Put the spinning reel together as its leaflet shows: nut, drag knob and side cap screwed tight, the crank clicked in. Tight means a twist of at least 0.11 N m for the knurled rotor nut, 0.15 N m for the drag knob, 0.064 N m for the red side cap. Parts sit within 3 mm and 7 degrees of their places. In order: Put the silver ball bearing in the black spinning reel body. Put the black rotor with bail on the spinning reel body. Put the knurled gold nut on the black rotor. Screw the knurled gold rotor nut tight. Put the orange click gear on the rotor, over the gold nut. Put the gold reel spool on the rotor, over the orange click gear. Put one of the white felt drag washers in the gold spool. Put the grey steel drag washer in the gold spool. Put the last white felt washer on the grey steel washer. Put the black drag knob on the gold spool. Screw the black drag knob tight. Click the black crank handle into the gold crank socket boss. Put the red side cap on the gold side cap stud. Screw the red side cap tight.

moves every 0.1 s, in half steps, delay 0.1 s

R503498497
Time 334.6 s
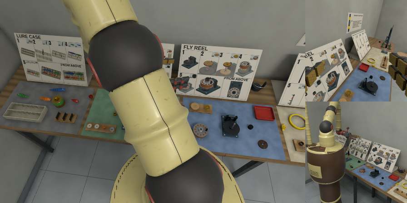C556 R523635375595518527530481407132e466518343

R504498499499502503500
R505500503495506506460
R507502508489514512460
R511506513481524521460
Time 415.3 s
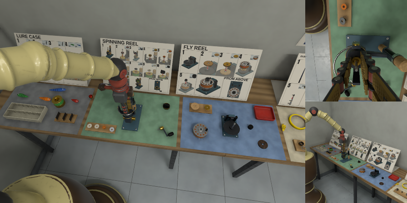C556 R462691366500600500506500600019e415555299

hold
hold
hold
R497496499500512500500
R497496499500520500500
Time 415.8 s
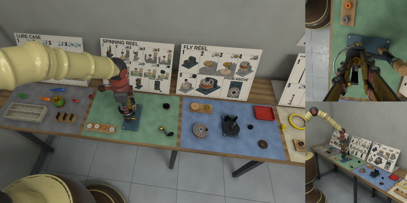C556 R462691366500600499495501600019e415555299

R497496499500516500500
R499496498502508499515
R499496498502504499506
hold
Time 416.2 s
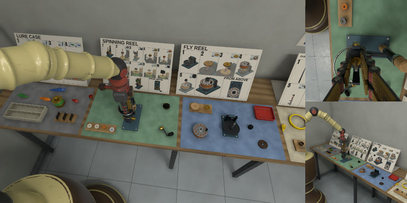C556 R462691366500600499505501600019e415555299

hold
hold
hold
hold
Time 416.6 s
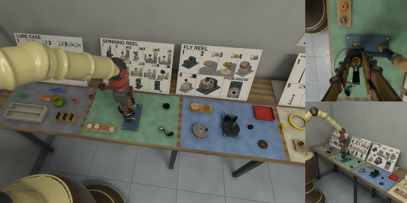C556 R462691366500600499506501600025e415555299

hold
R497486497
R497474497
R492458496505498503500
R482448491509496508518
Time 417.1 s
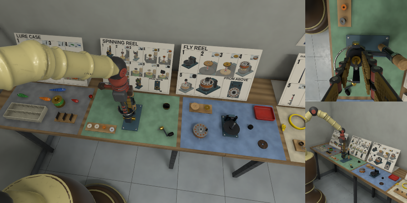C556 R462688366500600500506500600025e414554298

R462446487518494511500
R439460482524494515500
R419494478522494516500
R411532478515492514500
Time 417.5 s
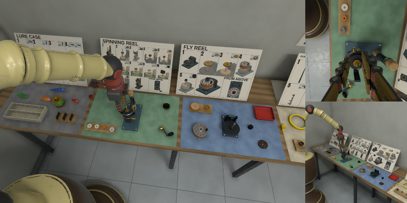C556 R455679364493599511503489599027e409548288

R410570483502492506500
R418590487489494497500
R427602490480496490500
R441600492478496484500
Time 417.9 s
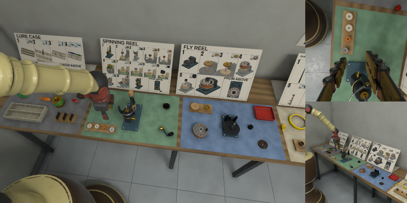C556 R437691360488598513498487599043e405549288

R453586492484496484500
R467566494491496486500
R481542493
R492522496499500498500
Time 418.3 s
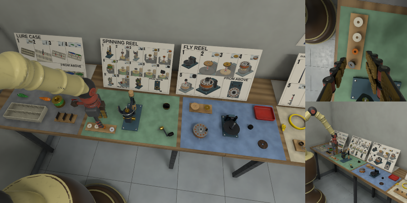C556 R427710359499600500495500600043e403556301

R499506498
R499500498
hold
hold
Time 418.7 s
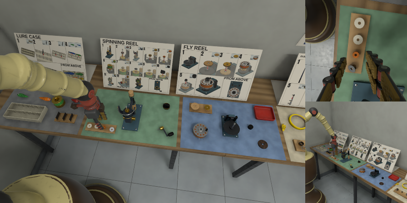C556 R427714359500600500495500600043e404558304

R499508498500500500488
R499520496
R499536496
R497542499
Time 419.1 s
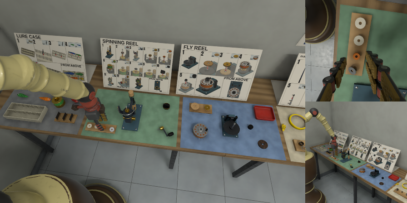C556 R427717359499600499495501600043e404559305

R497536497
R499522496501500497500
R499506498
hold
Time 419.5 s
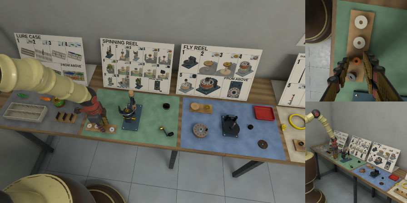C556 R427724359500600499495501600031e406563310

hold
R499496498500500500477
hold
hold
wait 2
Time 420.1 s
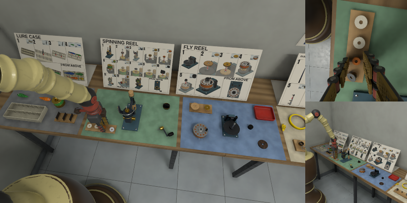C556 R426724359500600500495500600029e406563310

hold
hold
hold
hold
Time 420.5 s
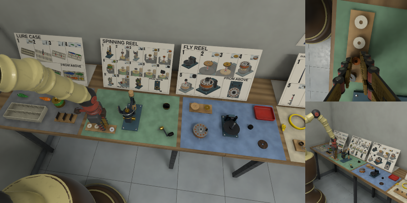C556 R426724359500600500495500600017e406563310

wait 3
R499488498
R501476497501500502500
R508452499504502507500
R516430499506504513500
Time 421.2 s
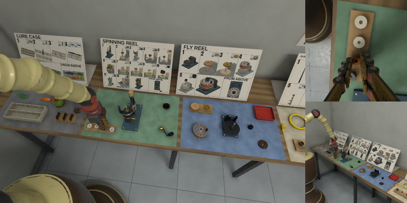C556 R427722359500600500495500600016e406562309

R529406499512506519500
R538390500520508523500
R547380502528510522500
R552378500531510517500
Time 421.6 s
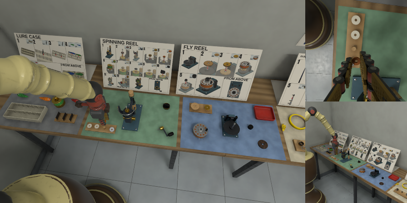C556 R432705359488599509500490600016e407554295

R563388505525508511500
R573404510516508503500
R583432515496510495500
R588454518479510488500
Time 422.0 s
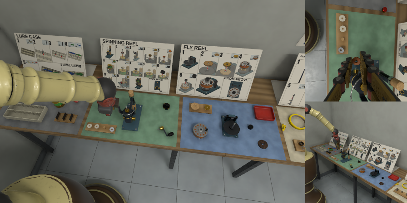C556 R445682360481594528508473596016e407547281

R578476519465510482500
R562490518461512477500
R542496512470510478500
R523496505480506483500
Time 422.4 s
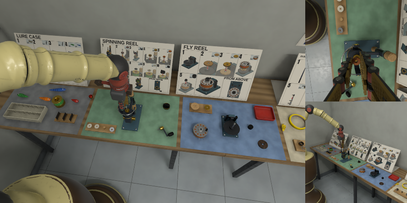C556 R462676365493599509513492599016e412549289

R508496499491504490500
hold
hold
hold
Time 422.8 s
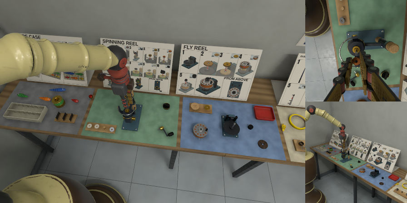C556 R465676366500600500516500599016e412550293

hold
hold
R497498497
hold
hold
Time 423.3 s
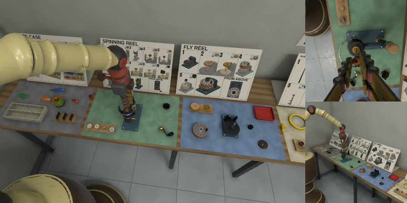C556 R465677366500600500516500599016e412550293

R499496498
hold
R496500499
R489504499
R485508500
R485508500
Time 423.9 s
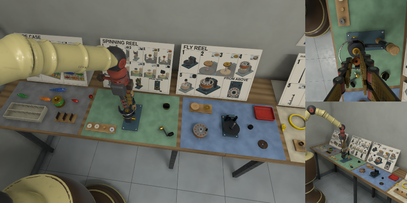C556 R464678366500600500516500599016e412550294

R491506499498500501500
hold
R499498498500500500500
hold
